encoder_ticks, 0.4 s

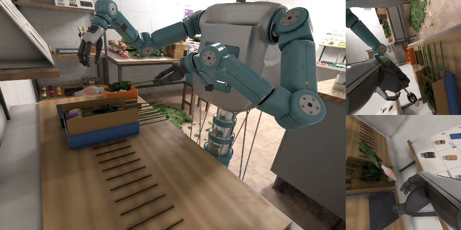R joints 64 27 -30 85 51 -86 -15, 612 -212 1059, 10 -10 -99, 75 66 1, 41, tips 15 19 125, 21 75 125, 4 75 125. L joints 37 35 -42 127 60 -54 -75, 440 24 1024, 75 -37 -55, 44 90 0, 0, tips 13 -44 123, 20 -49 125, 4 -52 125. Torso joints 338. Base. Camera 767 604 1219, -51 -74 -43, -84 54 7
2772,2361,1710,3009,2631,1066,1878,41,15,19,125,21,75,125,4,75,125,2471,2451,1572,3495,2735,1433,1194,0,13,-44,123,20,-49,125,4,-52,125,338,0,0,2048

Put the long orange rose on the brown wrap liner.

2772,2361,1710,3010,2631,1066,1878,41,15,19,125,21,75,125,4,75,125,2543,2468,1555,3423,3024,1406,941,0,16,-51,120,20,-42,122,4,-49,123,338,0,0,2048
